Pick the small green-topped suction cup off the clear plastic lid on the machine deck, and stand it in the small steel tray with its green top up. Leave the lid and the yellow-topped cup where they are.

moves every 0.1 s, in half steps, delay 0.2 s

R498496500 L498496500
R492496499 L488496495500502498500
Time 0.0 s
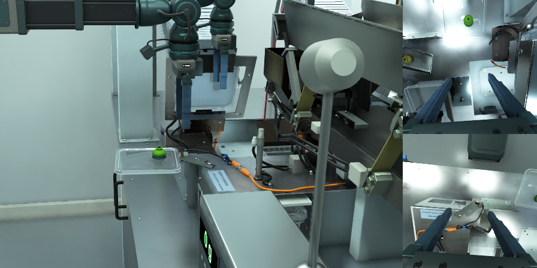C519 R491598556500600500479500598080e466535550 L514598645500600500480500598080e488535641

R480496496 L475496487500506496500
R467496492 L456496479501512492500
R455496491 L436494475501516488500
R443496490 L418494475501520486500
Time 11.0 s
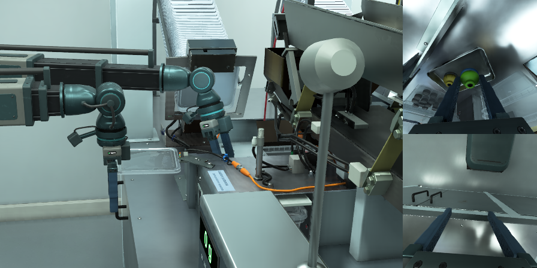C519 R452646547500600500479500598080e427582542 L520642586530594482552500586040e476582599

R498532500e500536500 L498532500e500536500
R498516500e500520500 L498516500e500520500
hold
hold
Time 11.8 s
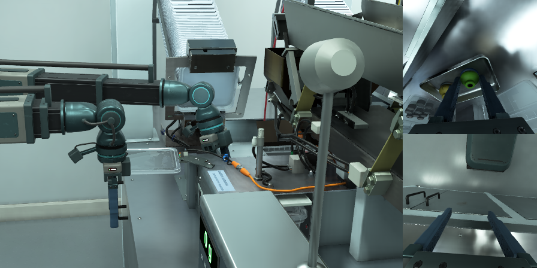C519 R452655547500600500479500598080e427592542 L520651586530594482552500586040e476592600

hold
L498498500
hold
hold
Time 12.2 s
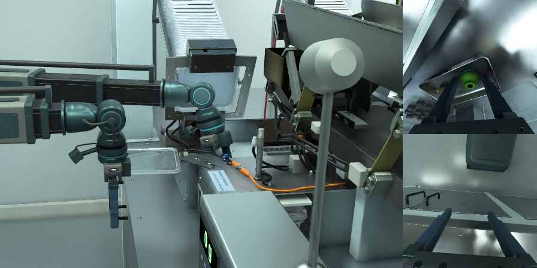C519 R452655547500600500479500598080e427592542 L520651586530594482552500586053e476592600

hold
R498496502 L498494502
R498486502e500490500 L498486502e500490500
R498472500e500476500 L498472500e500476498
R498458500e500464500 L498458500e498464498
R498446500e500456500 L498446500e496456502
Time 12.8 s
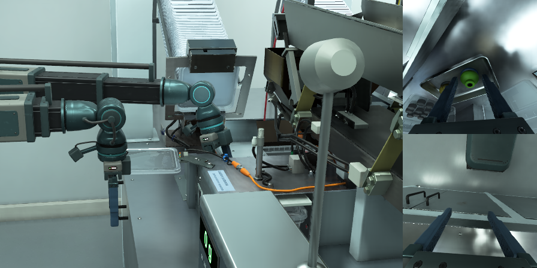C519 R452653548500600500479500598080e427591542 L520650586529594482552500586053e476591600

R498440500e500456500 L498440500e492456503
R498440500e500456500 L498440500502500500500e492456501
R498440500e500456500 L498442502e496456502
R498442500e500458500 L498444500e500458500
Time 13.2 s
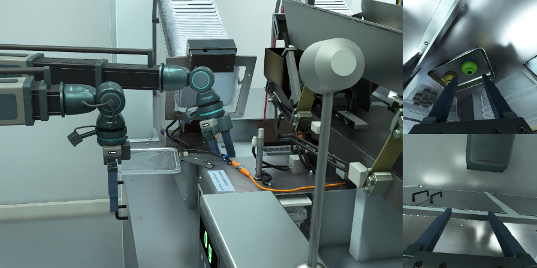C519 R452644547500600500479500598080e427582542 L520639586531593481552500586053e475582600

R498442500e500456500 L498444500e500456500
R498442500e500456500 L498444500e500456500
R498448500e500458500 L498450500e502458500
R498460502e500462500 L498462500e506462499
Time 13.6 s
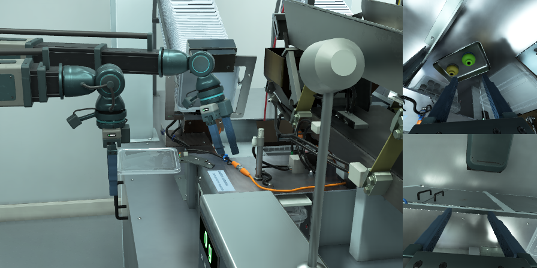C519 R452634547500600500479500598080e427572542 L520629586531593482552500586053e475572600

R498478502e500480500 L498478500e504480498
hold
hold
L498498500
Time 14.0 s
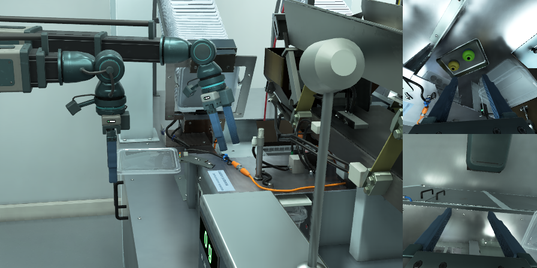C519 R452627548500600500479500598080e427564542 L520623586530594482552500586053e476564599

hold
hold
hold
hold
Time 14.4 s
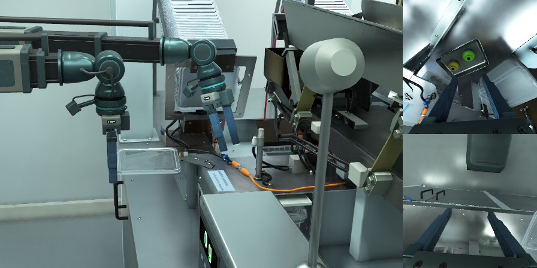C519 R452627548500600500479500598080e427565542 L520624586530594482552500586053e476565599

hold
hold
hold
hold
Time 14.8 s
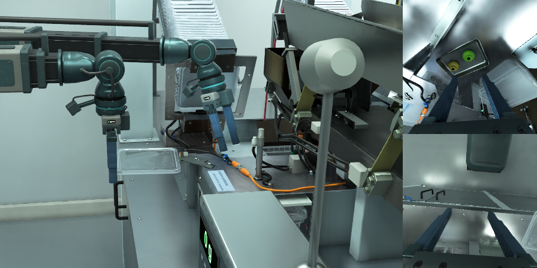C519 R452627548500600500479500598080e427565542 L520624586530594482552500586053e476565599

hold
hold
hold
hold
hold
R498498500
done
